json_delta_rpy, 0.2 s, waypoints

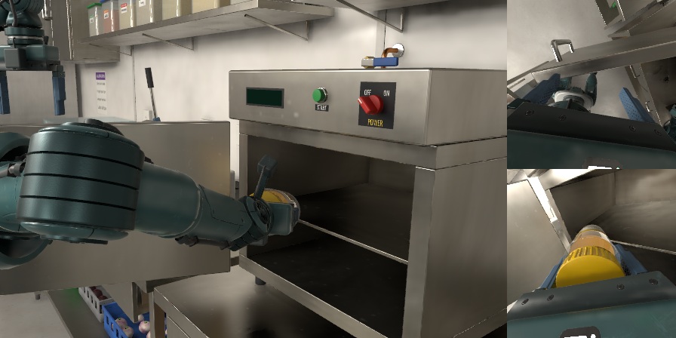R 320 -535 1166, 98 -6 -20, -6 -100 0, 82. L 349 -53 1340, 0 0 -100, 0 -100 0, 110. Camera -478 -643 1405, 97 17 -20, 17 -99 1

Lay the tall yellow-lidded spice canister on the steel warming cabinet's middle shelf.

{"right": {"position": {"x": 2.7, "y": -4.7, "z": 3.6}, "rotation": {"roll": -0.2, "pitch": -2.1, "yaw": 0.5}, "grip": 0.66}, "left": {"position": {"x": 0.0, "y": 0.3, "z": 0.0}}}
